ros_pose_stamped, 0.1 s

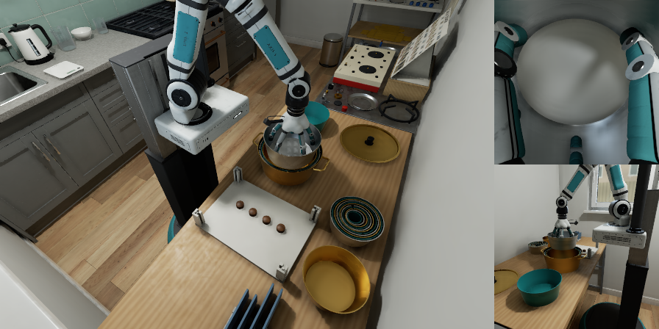R 392 177 176, 0 0 -100, 16 99 0, 156, tips 0 -90 144, 81 -27 149, 50 67 149, -50 68 150, -82 -29 149. Base. Camera 706 -472 835, -43 52 -74, 79 61 -3
pose: {position: {x: 0.3922, y: 0.1771, z: 0.1755}, orientation: {x: 0.080, y: 0.997, z: -0.002, w: 0.002}}
gripper: {position: 0.1559}
thumb: {thumb_x: 0.0000, thumb_y: -0.0897, thumb_z: 0.1438}
index: {index_x: 0.0811, index_y: -0.0274, index_z: 0.1492}
middle: {middle_x: 0.0498, middle_y: 0.0672, middle_z: 0.1492}
ring: {ring_x: -0.0502, ring_y: 0.0679, ring_z: 0.1498}
little: {little_x: -0.0825, little_y: -0.0287, little_z: 0.1486}
base: {forward: 0.0000, left: 0.0000, turn_left: 0.000}

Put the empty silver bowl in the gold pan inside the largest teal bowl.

pose: {position: {x: 0.3742, y: 0.2125, z: 0.1494}, orientation: {x: 0.079, y: 0.997, z: 0.002, w: 0.000}}
gripper: {position: 0.1581}
thumb: {thumb_x: 0.0000, thumb_y: -0.1205, thumb_z: 0.1255}
index: {index_x: 0.1226, index_y: -0.0397, index_z: 0.1183}
middle: {middle_x: 0.0745, middle_y: 0.1042, middle_z: 0.1196}
ring: {ring_x: -0.0757, ring_y: 0.1034, ring_z: 0.1190}
little: {little_x: -0.1237, little_y: -0.0408, little_z: 0.1162}
base: {forward: -0.0001, left: 0.0000, turn_left: 0.000}
